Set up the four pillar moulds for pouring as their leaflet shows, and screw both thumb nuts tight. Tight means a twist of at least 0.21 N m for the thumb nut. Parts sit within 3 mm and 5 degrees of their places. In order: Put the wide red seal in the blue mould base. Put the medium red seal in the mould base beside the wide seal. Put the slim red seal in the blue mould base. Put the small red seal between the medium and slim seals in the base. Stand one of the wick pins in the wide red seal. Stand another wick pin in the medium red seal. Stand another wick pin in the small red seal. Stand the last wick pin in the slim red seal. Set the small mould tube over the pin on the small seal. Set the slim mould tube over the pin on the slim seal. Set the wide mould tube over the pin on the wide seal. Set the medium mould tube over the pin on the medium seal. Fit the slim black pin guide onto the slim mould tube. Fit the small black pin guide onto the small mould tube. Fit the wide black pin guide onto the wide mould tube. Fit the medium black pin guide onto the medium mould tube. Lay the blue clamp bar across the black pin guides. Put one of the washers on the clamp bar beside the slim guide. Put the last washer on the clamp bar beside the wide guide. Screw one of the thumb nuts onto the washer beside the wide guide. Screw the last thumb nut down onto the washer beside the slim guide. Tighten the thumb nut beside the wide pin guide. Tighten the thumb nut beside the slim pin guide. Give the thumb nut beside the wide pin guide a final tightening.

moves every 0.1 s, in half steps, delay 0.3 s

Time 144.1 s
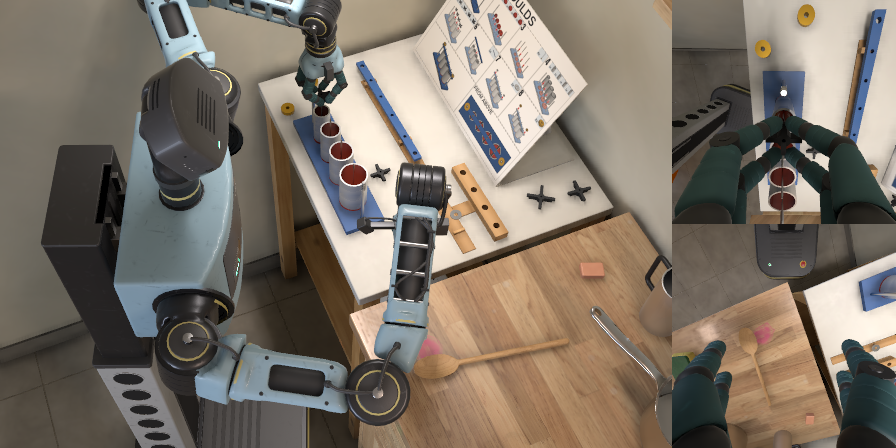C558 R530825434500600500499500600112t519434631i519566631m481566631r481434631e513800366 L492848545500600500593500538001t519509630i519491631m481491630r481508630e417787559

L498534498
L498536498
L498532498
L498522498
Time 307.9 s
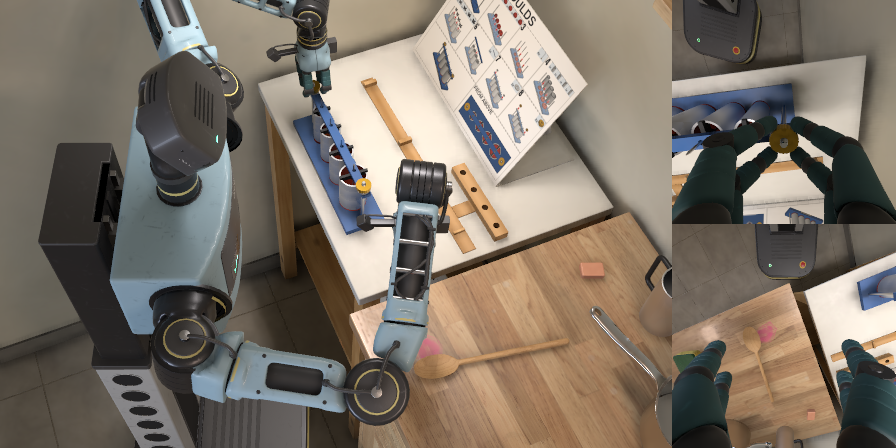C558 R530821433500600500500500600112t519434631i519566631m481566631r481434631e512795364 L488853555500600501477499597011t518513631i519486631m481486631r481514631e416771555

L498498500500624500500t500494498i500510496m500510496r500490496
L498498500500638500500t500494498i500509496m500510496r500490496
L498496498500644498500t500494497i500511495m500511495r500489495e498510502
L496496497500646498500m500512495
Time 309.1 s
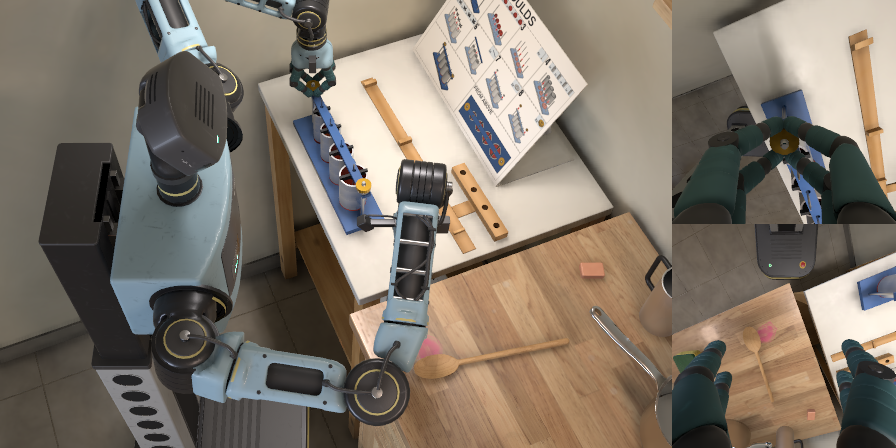C558 R530821433500600500500500600112t519434631i519566631m481566631r481434631e512795364 L488854556500600500600500493000t519507628i519492629m481492629r481508629e415774555

L498496498500648500500t499494498i500512494m500512495r500487494e500508502
L498496498500646500500t499495498i500511495m500511496r500488495
L498496498500646500500i500510495m500510496r500489495
L498496498500646500500t499495498i500510496m500509496
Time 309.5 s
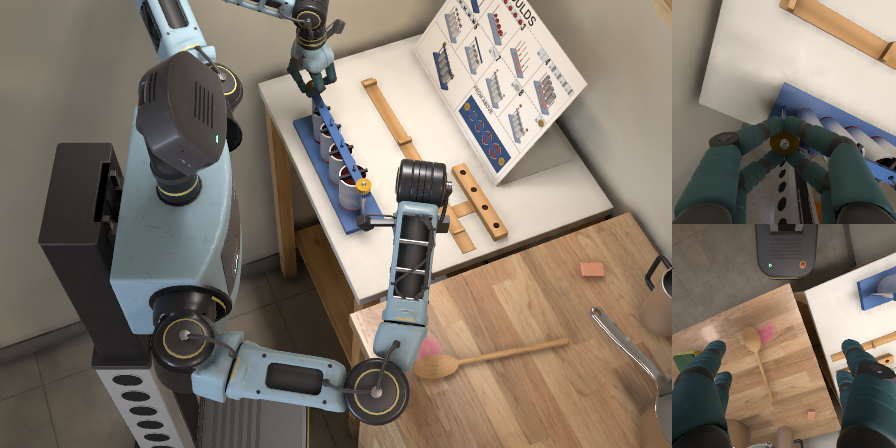C558 R530821433500600500500500600112t519434631i519566631m481566631r481434631e512795364 L488854556500600500566500425000t519507629i519493629m481493629r481508629e415775555

L498496498500646500500t499496499i500508497m500508497r500491496e500506502
L498496498500646500500t499497499i500507497m500506497r500492497
L498496498500648500500t499498499i500507497r500493497
L496496497500648500500t499499500i500506498m500504498r500494498e498510502
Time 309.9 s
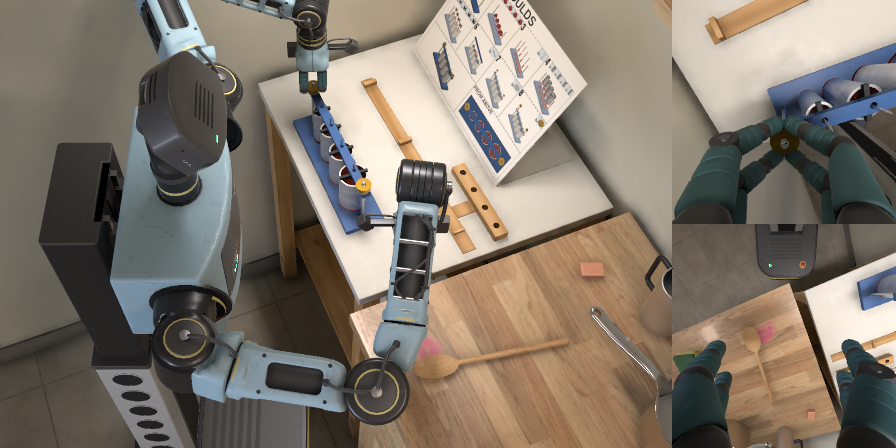C558 R530821433500600500500500600112t519434631i519566631m481566631r481434631e512795364 L488854555500600500493500400000t519507629i519492630m481493630r481509630e415775555

L496496497500648500500t499501501i500503499m500501500r500496499
L496496497500640500500
L496496497500604500500t498503501m500497501r500497499
L496496497500562500500i500503499r500497499
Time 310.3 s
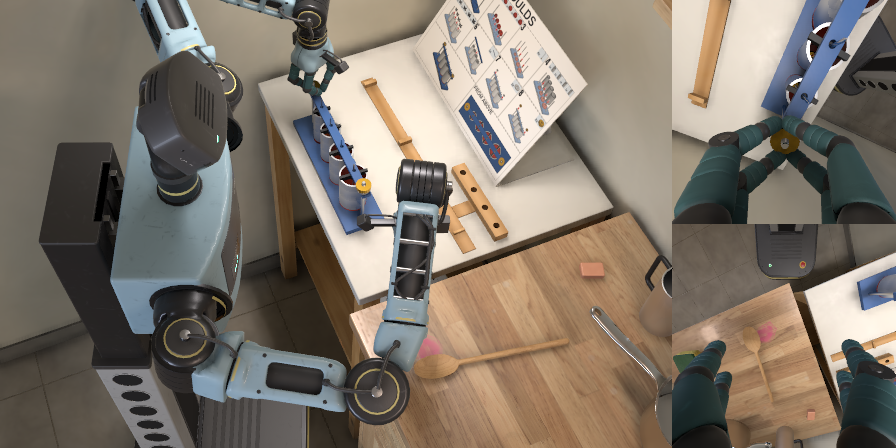C558 R530821433500600500500500600112t519434631i519566631m481566631r481434631e512795364 L488854555500600500425500434000t520505629i519491630m481495629r481510630e414776555

Lt498505502m500494502r500498499
L496498497t498504502
hold
Li500503499r500498500
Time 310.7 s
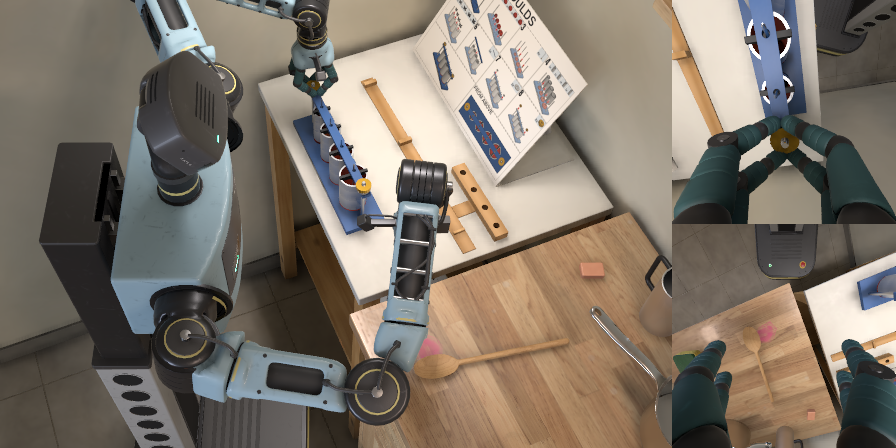C558 R530821433500600500500500600112t519434631i519566631m481566631r481434631e512795364 L488853555500600500402500481000t520505629i519489631m481496629r481510631e414777555

Lt499503501m500496502
Lt499505501i500501500m500494502r500501500
Lt499509501i500496500m500489502r500505500
Lt499512501i500493500m500487502r500508500
Lt499510501i500493499m500487502
Li500494500m500491501
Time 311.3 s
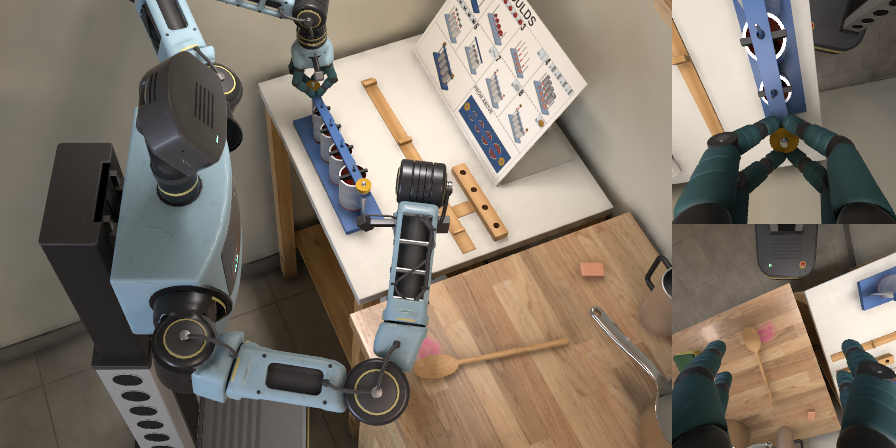C558 R530821433500600500500500600112t519434631i519566631m481566631r481434631e512795364 L488853555500600500401500483003t520507630i519488632m481495629r481511631e414777555

L498498498i500498500m500496501
Lm500499500
L498496498
L496482497500498500500
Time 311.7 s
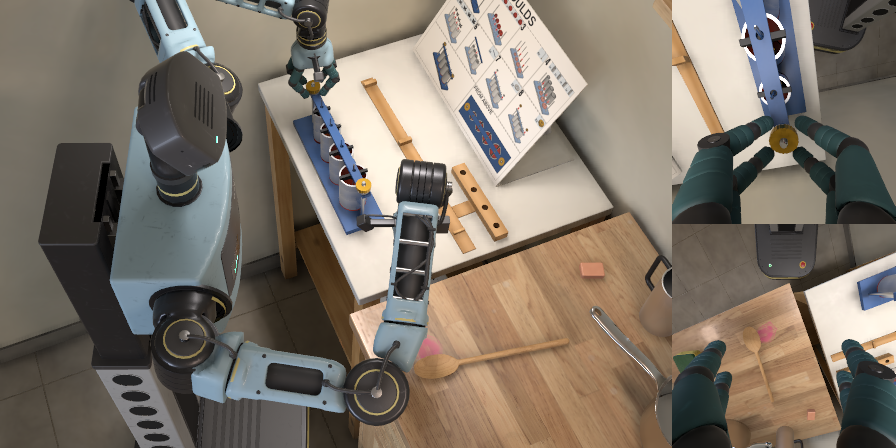C558 R530821433500600500500500600112t519434631i519566631m481566631r481434631e512795364 L488853555500600500401500484021t519518631i519481631m481481631r481518631e414777555

L496468497500492500500m500501500
L496464497500468500500e491502496
L495472497500440500500e491500496
L488480498500410500500e489498494
L484488499500388500500e486492491
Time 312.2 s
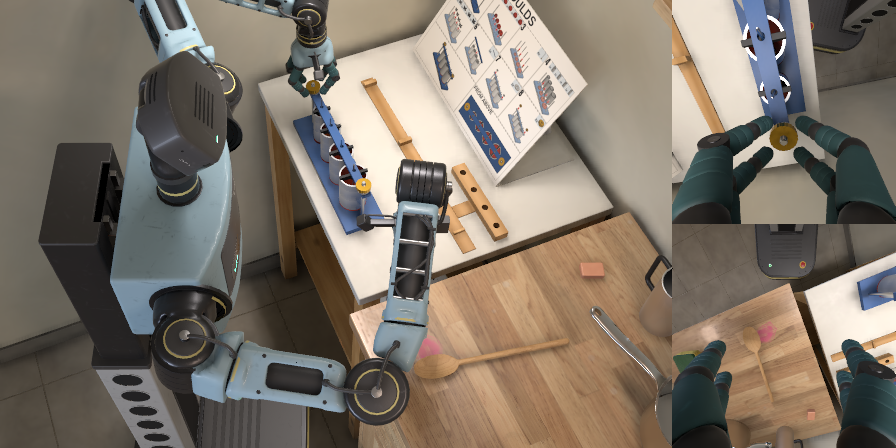C558 R530821433500600500500500600112t519434631i519566631m481566631r481434631e512795364 L488851555500600500402500483021t519519631i519481631m481481631r481518631e413777555

L480492498500376500500e484488488
L480496496500372500500e486488489
L482498496500374500500
L484498497500380500500
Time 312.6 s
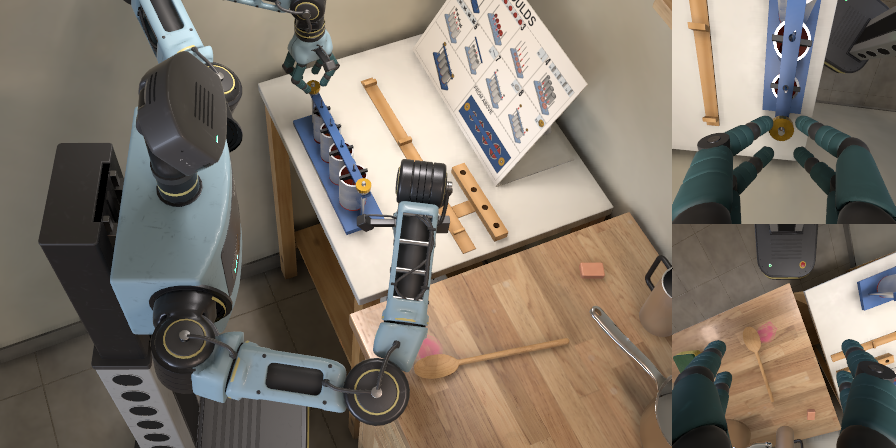C558 R530821433500600500500500600112t519434631i519566631m481566631r481434631e512795364 L487848555500600500416500446021t519519631i519481631m481482631r481518631e412776554

L486500497500400500500
L488500498500422500500
L492498498500452500500
hold
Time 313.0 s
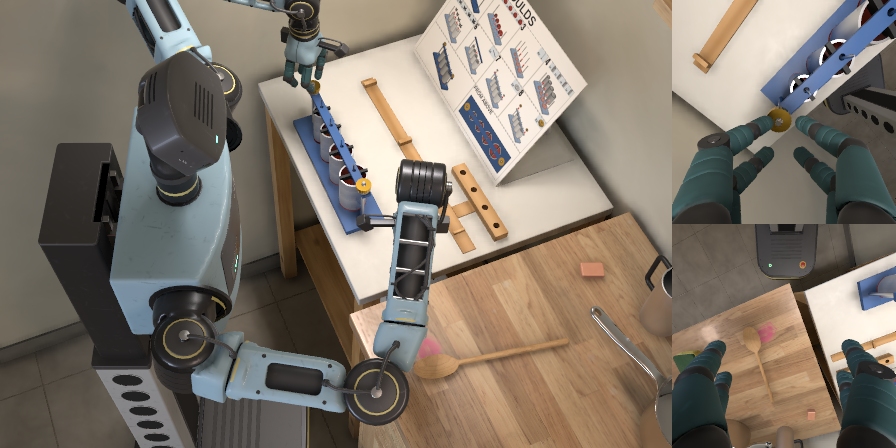C558 R530821433500600500500500600112t519434631i519566631m481566631r481434631e512795364 L484848555500600500468500405021t519519631i519481631m481482631r481518631e410774552

L496498497500490500500
hold
hold
hold
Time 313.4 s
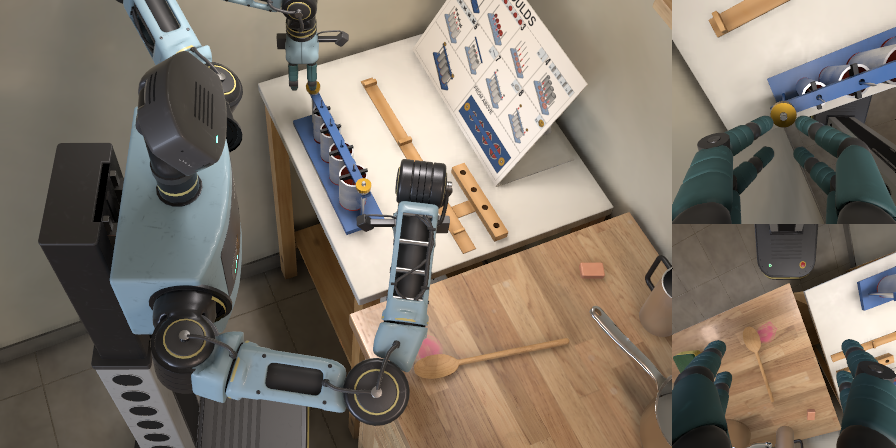C558 R530821433500600500500500600112t519434631i519566631m481566631r481434631e512795364 L483848555500600499502499400021t519519631i519481631m481482631r481518631e409773551

L498506498t499506500i500494500m500494500r500506500
L498514498t499508500i500491500m500491500r500509500
L498520498i500492500m500492500
L498522498t500504500
L498524498
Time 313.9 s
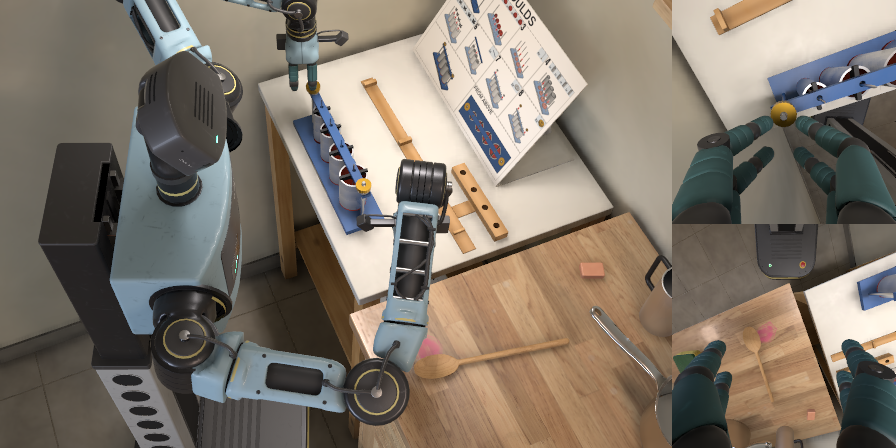C558 R530821433500600500500500600112t519434631i519566631m481566631r481434631e512795364 L483848555500600499503499400023t519520631i519481631m481481631r481519631e409772551

L498524498
L498518498e505506505
Le501508504
hold
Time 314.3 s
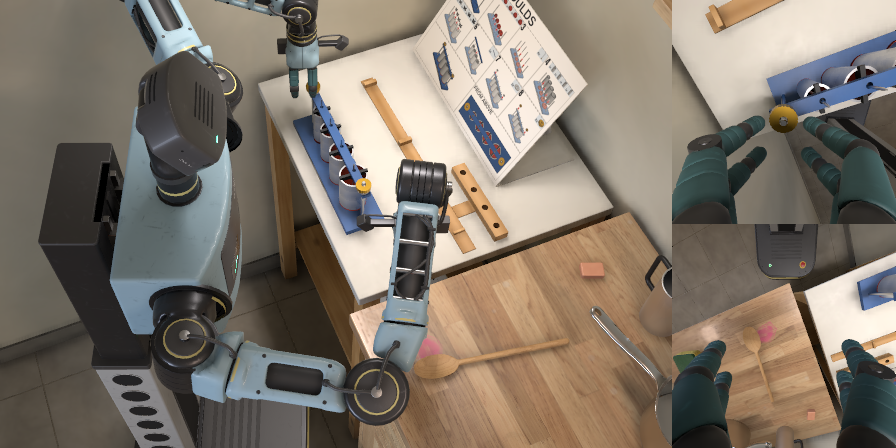C558 R530821433500600500500500600112t519434631i519566631m481566631r481434631e512795364 L483851555500600499503499400037t518527631i519473631m481473631r481527631e410773552

L496500497
hold
hold
Lt500495500i500506500m500506500r500494500
